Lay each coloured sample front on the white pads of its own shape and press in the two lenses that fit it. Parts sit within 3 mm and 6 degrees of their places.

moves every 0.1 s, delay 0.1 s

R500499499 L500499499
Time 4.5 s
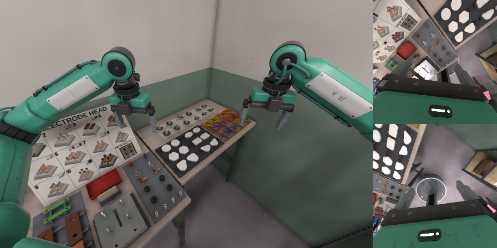C538 R569574340499600500598500481110e637559290 L464579341500600499598500481110e382563319 E510538

B500499502
B501496508
B501493517
B502489525
B502486533
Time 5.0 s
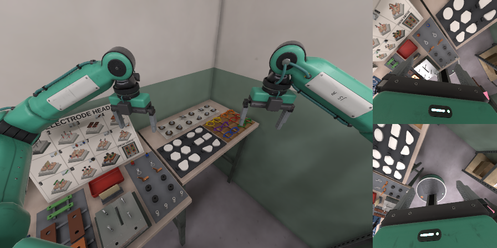C538 R569574340499600500598500481110e637559288 L464579341500600499598500481110e383563320 E510538

B503482541
B504479548
B505476555
B505473561
B505471567
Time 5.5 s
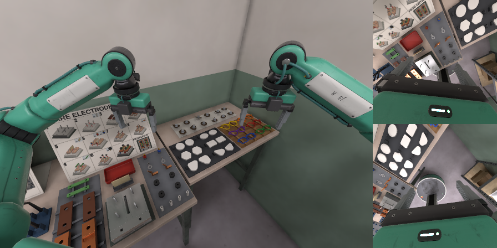C538 R569574340499600500598500481110e637559287 L464579341500600499598500481110e383563322 E510538

B506469572
B507467577
B507465580
B508464582
B508464584
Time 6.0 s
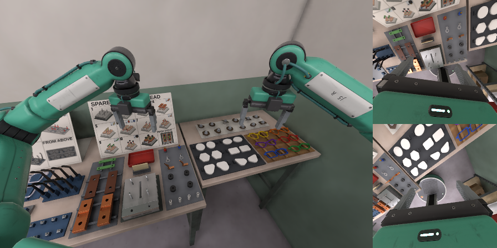C538 R569574340500600500598500481110e637559286 L464579341500600499598499481110e384563323 E510538

B508464585
B508464585
B508464584
B507464582
B507465579
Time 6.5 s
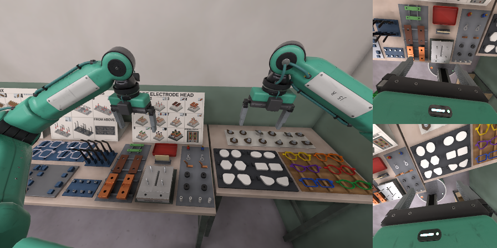C538 R569574340500600500598500481110e637559286 L464579341500600499598499481110e384563323 E510538

B507467575
B506469571
B506472567
B505474561
B505476554
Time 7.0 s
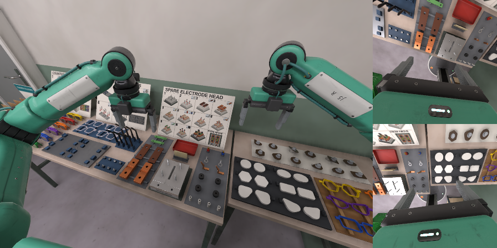C538 R569574340499600500598500481110e637559287 L464578341500600499598500481110e383563322 E510538

B504479548
B503483541
B502486532
B502489524
B501493516
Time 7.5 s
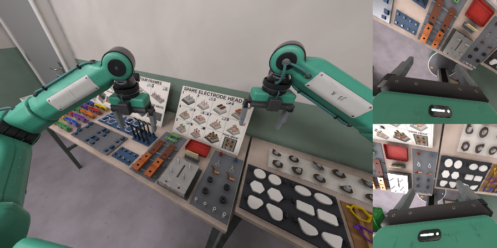C538 R569574340500600500598500481110e637559289 L464579341500600499598499481110e383563320 E510538

B500497508
hold
hold
hold
hold
hold
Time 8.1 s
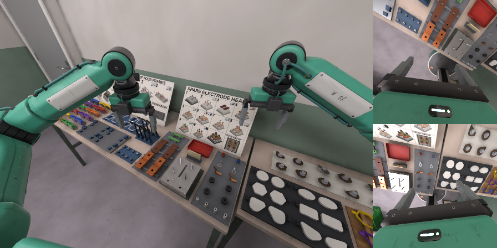C538 R569574340500600500598500481110e637559290 L464579341500600499598500481110e382563319 E510538

E488502
E462505
E428509
E395513
E371516
